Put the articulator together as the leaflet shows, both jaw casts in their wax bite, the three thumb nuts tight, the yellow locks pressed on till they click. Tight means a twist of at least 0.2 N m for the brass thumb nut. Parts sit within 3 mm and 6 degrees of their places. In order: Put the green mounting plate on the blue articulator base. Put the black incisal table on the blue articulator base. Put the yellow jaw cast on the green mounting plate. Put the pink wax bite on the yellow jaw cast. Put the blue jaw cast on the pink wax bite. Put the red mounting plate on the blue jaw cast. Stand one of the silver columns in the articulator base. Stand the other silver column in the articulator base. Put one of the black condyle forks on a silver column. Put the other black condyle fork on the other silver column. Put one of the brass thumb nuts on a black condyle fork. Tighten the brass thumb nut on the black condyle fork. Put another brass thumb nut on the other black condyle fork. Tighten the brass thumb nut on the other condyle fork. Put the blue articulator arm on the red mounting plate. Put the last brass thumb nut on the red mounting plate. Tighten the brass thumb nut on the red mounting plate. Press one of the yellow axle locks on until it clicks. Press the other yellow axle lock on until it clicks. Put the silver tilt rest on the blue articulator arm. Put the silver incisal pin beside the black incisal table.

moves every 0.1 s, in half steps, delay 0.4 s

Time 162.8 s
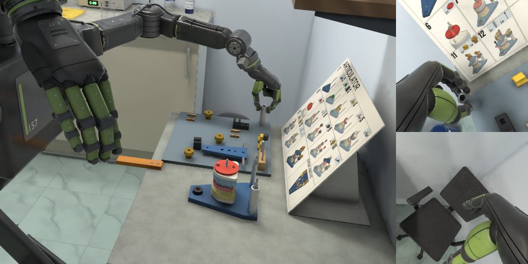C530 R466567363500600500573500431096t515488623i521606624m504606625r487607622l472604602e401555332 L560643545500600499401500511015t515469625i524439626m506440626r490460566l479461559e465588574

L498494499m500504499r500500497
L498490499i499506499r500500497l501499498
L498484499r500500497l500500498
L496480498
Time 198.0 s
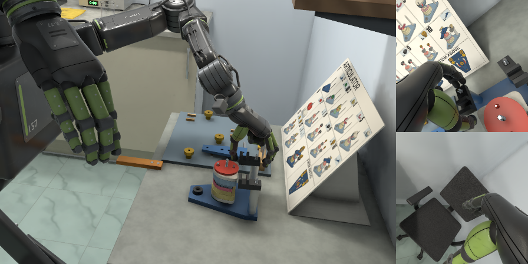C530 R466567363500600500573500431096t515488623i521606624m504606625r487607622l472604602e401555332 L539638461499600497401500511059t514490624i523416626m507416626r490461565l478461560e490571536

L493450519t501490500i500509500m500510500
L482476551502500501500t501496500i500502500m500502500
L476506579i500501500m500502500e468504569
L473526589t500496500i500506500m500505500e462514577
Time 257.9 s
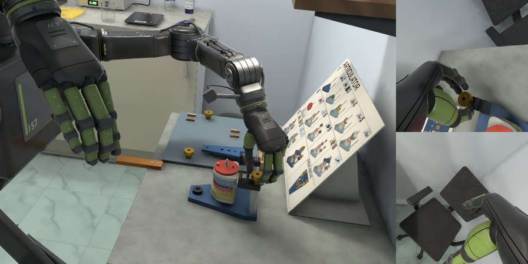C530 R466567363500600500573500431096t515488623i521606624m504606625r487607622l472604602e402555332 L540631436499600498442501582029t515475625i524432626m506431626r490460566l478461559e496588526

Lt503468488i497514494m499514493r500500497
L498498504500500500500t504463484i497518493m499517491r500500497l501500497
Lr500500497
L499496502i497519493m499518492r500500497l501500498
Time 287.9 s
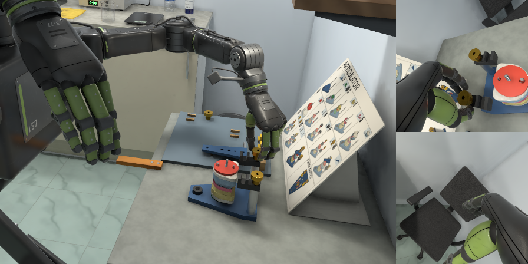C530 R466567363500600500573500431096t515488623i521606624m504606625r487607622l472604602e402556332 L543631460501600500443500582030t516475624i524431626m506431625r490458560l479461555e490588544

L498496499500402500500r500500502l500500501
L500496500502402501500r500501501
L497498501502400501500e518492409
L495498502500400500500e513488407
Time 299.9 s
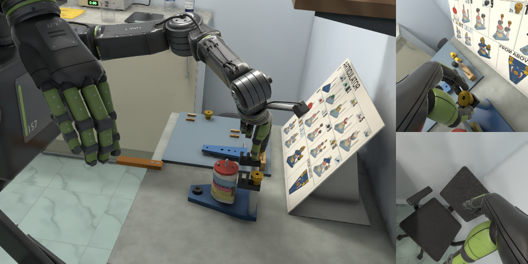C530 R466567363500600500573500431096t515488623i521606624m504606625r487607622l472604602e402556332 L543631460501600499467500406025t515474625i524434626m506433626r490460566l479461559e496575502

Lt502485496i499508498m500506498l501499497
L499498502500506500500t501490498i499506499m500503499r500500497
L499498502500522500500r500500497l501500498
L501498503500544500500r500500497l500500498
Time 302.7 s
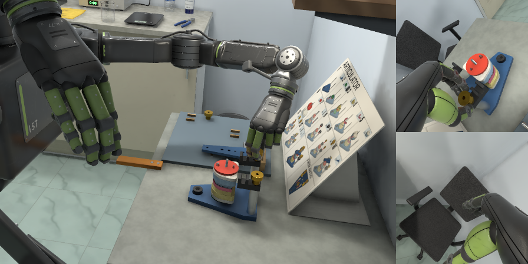C530 R466567363500600500573500431096t515488623i521606624m504606625r487607622l472604602e402556332 L543632460500600499552500585021t516472624i524435625m507436625r490458556l478458551e497592520

L499498502502460501500
L498500504500436500500
L498500504498414499500e480500590
L498498504498406499500i500499500m500499500r500501501l500501501
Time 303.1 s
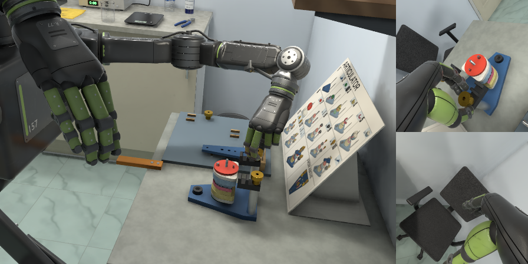C530 R466567363500600500573500431096t515488623i521606624m504606625r487607622l472604602e402556332 L543632460501600499551500586028t516475624i524432625m507433625r490458556l478458551e497592519

L498496504498408499500r500503503
L499498502498412499500r500502506l501502505
L497498501497416501500t499501500l501501503
L497498501497418501500r500500503l501502503
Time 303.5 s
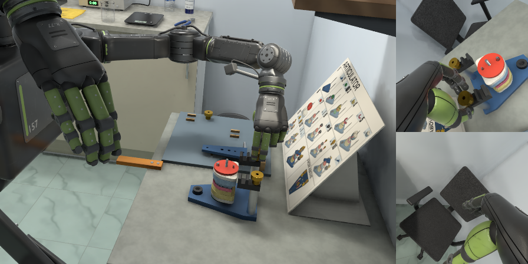C530 R466567363500600500573500431096t515488623i521606624m504606625r487607622l472604602e402556332 L543632460501600501501499600028t516475624i524431625m507432625r490458556l478458551e494593533

L499498502500418500500r500500502l500501504
L499498502500416500500r500500502
L498498499500410500500r500500502
L498498499500404500500r500500502l500500501
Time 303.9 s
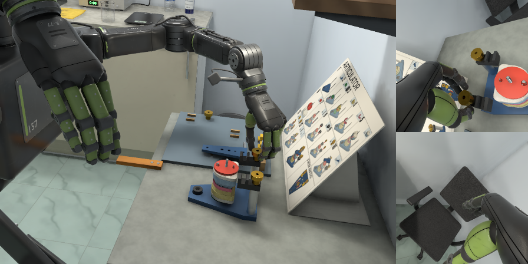C530 R466567363500600500573500431096t515488623i521606624m504606625r487607622l472604602e402556332 L543632460500600500439500579030t515475624i524431625m507431625r490460562l479460555e490589544

L498498499500402500500r500500502
L497498501500402500500
L497498501500400500500e520488410
L497498501501400503500
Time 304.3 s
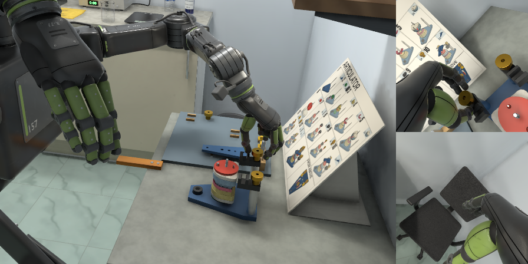C530 R466567363500600500573500431096t515488623i521606624m504606625r487607622l472604602e402556332 L543632460500600500403500525030t515476624i524431625m507431625r490460564l478461559e491584540

L496500500501402503500t501499500e508478402
L495500502501404503500e497452403
L496494503500420500500l501500501e493456417
L497494501500444500500t500496500i500505500m500504500
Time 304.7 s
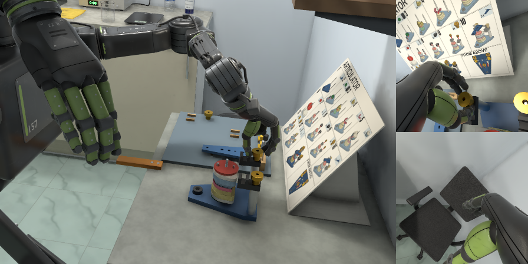C530 R466567363500600500573500431096t515488623i521606624m504606625r487607622l472604602e402556332 L543631460501600499412500453031t514477624i524431625m507431625r490460566l478461559e496582524

L496498503500466500500e496496465
L498500504500484500500t500496500i500505500m500504500
L499498502500494500500t500501500i500501500m500499500
Lt501495498i499502499m500501499r500500499l500499499
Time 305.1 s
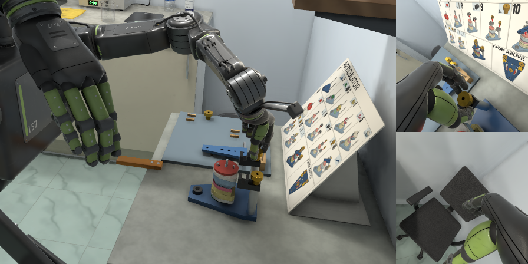C530 R466567362500600500573500431096t515488623i521606624m504606625r487607622l472604602e402556332 L543632460501600499458500409030t515476624i524431625m507431625r490460566l479461560e496575505

Lt501489497i499504498m499504498r500500497l500500497
Lt502486496i499506498m499506498
L498496504500502500500t501487497r500500497l501500497
L498496504500514500500r500500497
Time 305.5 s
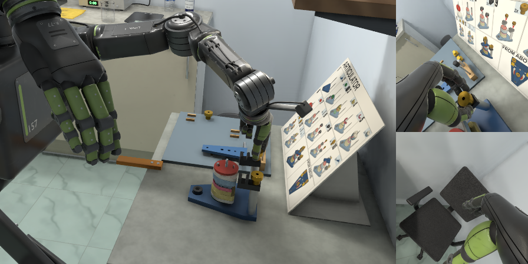C530 R466567363500600500573500431096t515488623i521606624m504606625r487607622l472604602e402556332 L543632460501600500470500405024t515474624i524435626m507434625r490460566l479461560e495574501

L498496504500532500500r500500497l501499498
L500496504500560500500r500500497l500500498
L500496504500586500500r500500497l500500498
L499496506500598500500e492482587
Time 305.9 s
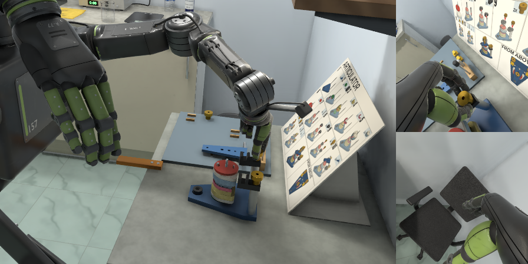C530 R466567363500600500573500431096t515488623i521606624m504606625r487607622l472604602e402556332 L543632460500600500468500405021t515471624i524435625m506435624r490460562l479461556e495574501

L500496504500600500500r499499498l500499498
L500498504500600500500
L502498505498600499500t496488497e482510591
L502500505500602500500t492487497i499506499m501505499r500499499l500499499
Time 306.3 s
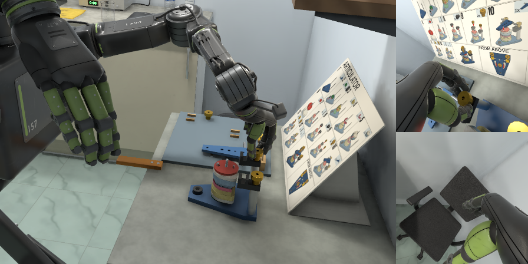C530 R466567363500600500573500431096t515488623i521606624m504606625r487607622l472604602e402556332 L543632460500600500425500434021t515472624i524435625m506436624r491460559l479461554e495572511

L500500509501600498500t488487496m501506498e479520572
L501500512501592498500t492489497i499505499r500498499l500499499e482520558
L503500512499582497500e488524539
L506500511498578499500t497489497m499508498
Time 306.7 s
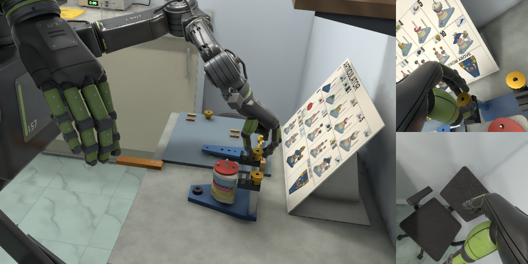C530 R466567362500600500573500431096t515488623i521606624m504606625r487607622l472604602e402556332 L543631459499600500401499514018t525469624i523438624m506435625r490459557l479459552e491573535

L506498510500578500500
L505498509500578500500e508546497
L506498507500580500500e516570481
L506498507500586500500e524576458
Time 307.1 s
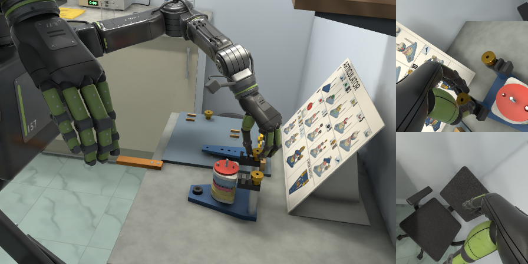C530 R466567363500600500573500431096t515488623i521606624m504606625r487607622l472604602e402556332 L542631459500600500425500567017t522469624i523439625m507435625r490458556l478458551e489576543

L506500507497594501500
L506500505498598499500
L505498503498586499500
L504498502500566500500
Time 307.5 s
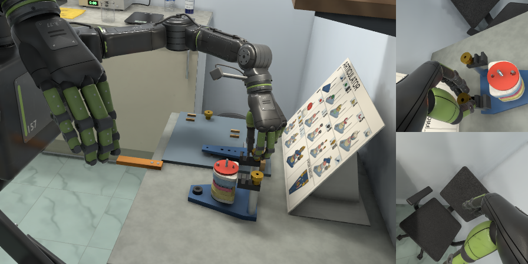C530 R466567363500600500573500431096t515488623i521606624m504606625r487607622l472604602e402556332 L542631460501600501477499597016t524468624i523438625m506436625r490458556l478458551e491587542

L502498501500544500500t497495498i500503499m500503498
L500498500500524500500t501500500i501500500m500501500
Lt500502500i500498500m500498500
L500498500500498500500t499504500i499496500m500496500
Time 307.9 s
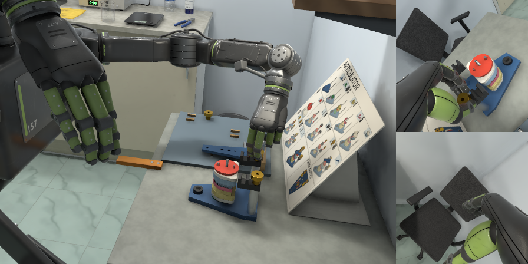C530 R466567363500600500573500431096t515488623i521606624m504606625r487607622l472604602e402556332 L542631460501600499542500591016t524468624i523438625m506436626r490458556l478458551e496593526

L499498502502484501500t498504500i499496500m500495500
L497498501501466503500m500497500e494500541
L498498504499444502500
L498498504500422500500
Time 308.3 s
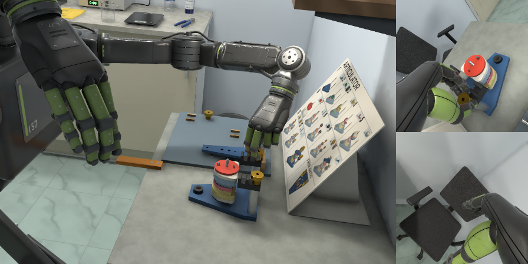C530 R466567363500600500573500431096t515488623i521606624m504606625r487607622l472604602e402556332 L543631460501600499555500583019t526469624i524436625m506434626r490458556l478458551e497592518

L496500503500410500500t498501500i500499500r500501501l500501501
L496500503498408499500t495502501r500503503e474488574
L499498502498410499500t493502501i501498500r500501506l501502505
L500498500497414501500m501500500r500501505l501501504
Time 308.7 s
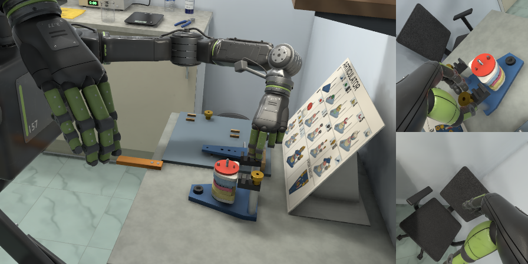C530 R466567363500600500573500431096t515488623i521606624m504606625r487607622l472604602e402556332 L543631460500600500525500597026t525473624i523433625m506431625r490458556l478458551e496593526

L498498499497416501500t497501500
L497498501500416500500t498501500r500500502l500500502e500488500
L499498502500414500500t498501500r500500502
L500498500498410499500r500500502l500500502
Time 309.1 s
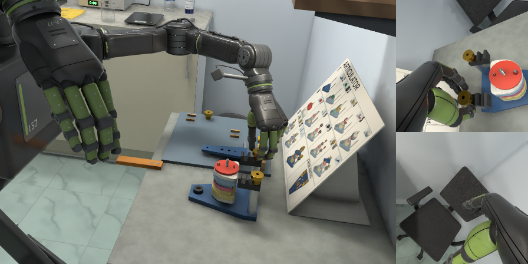C530 R466567363500600500573500431096t515488623i521606624m504606625r487607622l472604602e402556332 L543632460501600500458500591029t519475624i524431625m506431625r490460561l478460554e491590542

L497498501500404500500t499500500r500500502l500500502
L497498501500402500500
L498498499500402500500r500500501e523486423
L497498501501400503500l501500501e520476410
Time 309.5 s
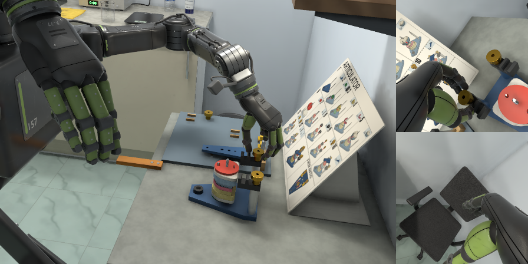C530 R466567363500600500573500431096t515488623i521606624m504606625r487607622l472604602e402555332 L543632460500600500412500547030t516476624i524431625m507431625r490460564l478461557e490587543

L496496503501400503500
L497496501502400501500e509478405
L496500500501400503500e500456401
L496496500502414501500e493454412
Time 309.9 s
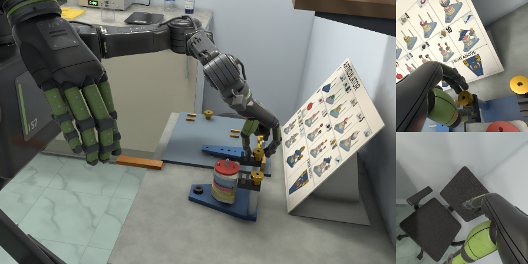C530 R466567363500600500573500431096t515488623i521606624m504606625r487607622l472604602e402556332 L543632460501600499403500476030t515476624i524431625m507431625r490460565l478461559e495585531

L496494503500438500500t500499500m500502500e492466432
L498496504500462500500t500495500i500504500m500505500
L498496504500480500500t500495500m500505500
L496498503499490502500t500495500i500504500m500505500
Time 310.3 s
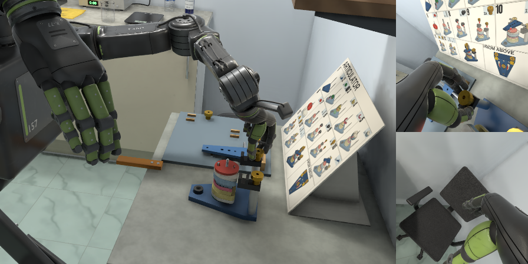C530 R466567363500600500573500431096t515488623i521606624m504606625r487607622l472604602e402556332 L543632460500600499445499416030t515476624i524431625m507431625r490460566l479461559e497578510

Lt500497499i499500500m500501499
Lt501492497i499502499m500503498r500500499l500500499
Lt501487496i499505498m499505497r500500497l500500497
Lt501486496i499507498m499506498
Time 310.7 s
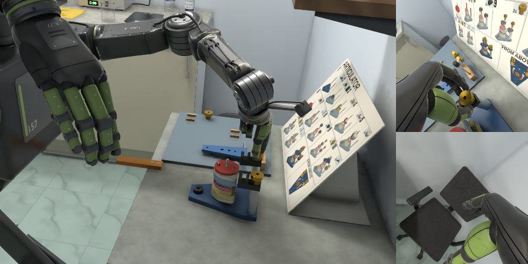C530 R466567363500600500573500431096t515488623i521606624m504606625r487607622l472604602e402556332 L543631460501600499469500405024t515473625i524433625m507435626r490460566l479461559e495574501

L500498504500510500500r500500497l501500497
L501500503500526500500r500500497e499488517
L501500503501552498500l500499498
L503500504501580498500t501490498i500505499m500504499r500500497l500500498
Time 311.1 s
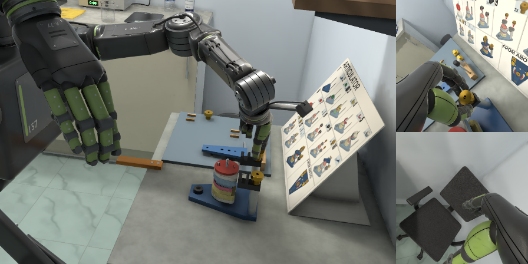C530 R466567363500600500573500431096t515488623i521606624m504606625r487607622l472604602e402556332 L543631460500600499470499405021t515471624i524434625m506436625r490460564l479460557e495575501

L502500505500596500500t501488497i500506499l500500498e493482585
L503500504498600499500t502487497r500499497l500499498
L501500503500600500500l500499498
L501500503500600500500e483506587
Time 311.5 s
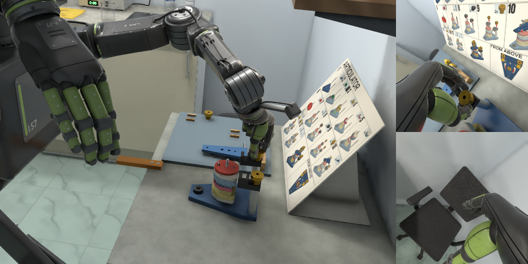C530 R466567363500600500573500431096t515488623i521606624m504606625r487607622l472604602e402556332 L543632460500600500443500418021t515471624i523434625m506436625r490460560l479460555e495572505

L502502501500600500500r499499499l500499499
L500502500498600499500
L500502500498596499500e483522560
L500502500498586499500t500487496i499506498r500498499
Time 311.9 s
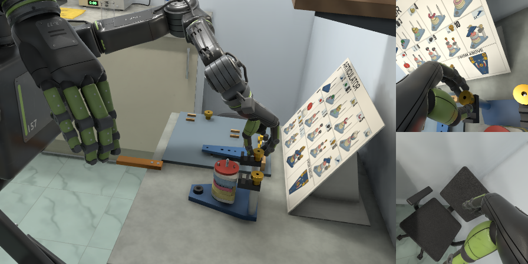C530 R466567363500600500573500431096t515488623i521606624m504606625r487607622l472604602e402556332 L543631460500600500402500480021t515471624i524434625m506437625r490459557l479459552e493570525

L498502499500580500500
L498502499500576500500
L498500499497576501500
L496500498497578501500e516562485
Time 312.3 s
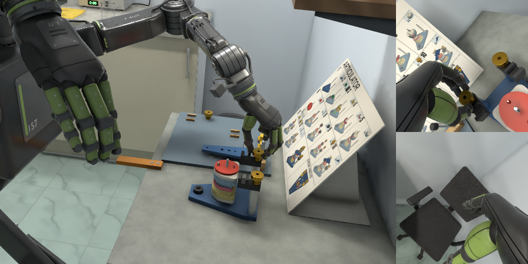C530 R466567363500600500573500431096t515488623i521606624m504606625r487607622l472604602e402556332 L543631460500600500414500551021t516471624i524434625m506437625r490459557l478458551e489574540

L496500498500584500500e523582465
L496500500500590500500
L496500500499596502500
L494498499500596500500
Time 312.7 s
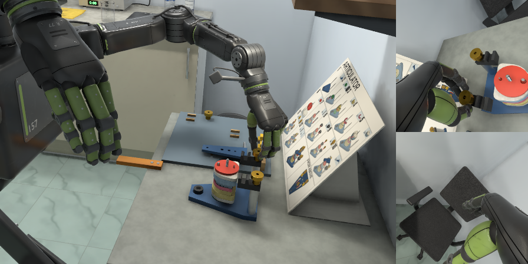C530 R466567363500600500573500431096t515488623i521606624m504606625r487607622l472604602e402556332 L543631460500600500456500590021t515471624i524434625m506436625r490457556l478458551e489581544

L494498499500576500500
L494498499500552500500t502491498i499504499m500504499
L493498501500530500500t501497500i500501500m500501500
L493498501500514500500t500501500i500498500m500498500
